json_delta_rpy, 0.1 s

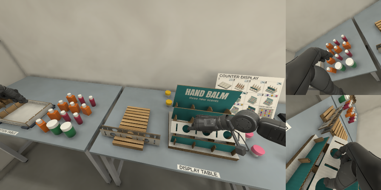R 396 -306 985, 40 -10 -91, 25 97 0, 36, tips 15 12 124, 15 80 126, 6 45 63, -10 43 56, -22 42 51. L 357 429 1216, 1 0 -100, -100 0 -1, 96, tips 15 12 123, 21 -106 124, 4 -106 125, -13 -107 122, -28 -104 102. Base. Head -3 39. Camera 76 -5 1491, 78 -5 -62, -6 -100 0

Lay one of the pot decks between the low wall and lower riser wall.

{"right": {"position": {"x": -0.3, "y": -0.6, "z": -1.2}, "grip": 0.22}}
